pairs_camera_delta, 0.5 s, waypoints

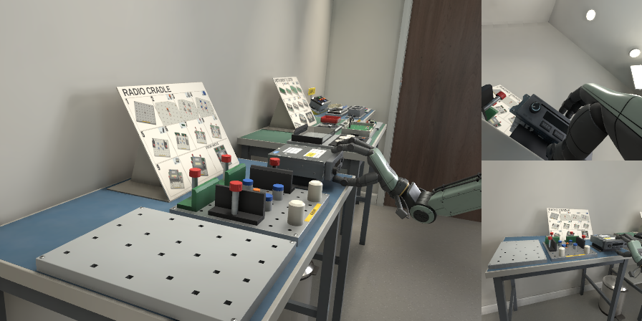R 281 11 1130, -91 -1 41, -8 -98 -19, 66, tips 20 14 149, 27 99 150, 6 99 150, -16 99 146. Base. Camera 1157, 5 -97 -24

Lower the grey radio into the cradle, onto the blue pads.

position x=-24 y=-4 z=+10 rotation rx=+0.0 ry=+0.0 rz=-0.2 grip=-13 thumb thumb_x=+0 thumb_y=+7 thumb_z=+0 index index_x=+0 index_y=-7 index_z=+0 middle middle_x=+0 middle_y=-7 middle_z=+0 ring ring_x=+0 ring_y=-7 ring_z=+0 | base forward=+0 left=+0 turn_left=+0.0
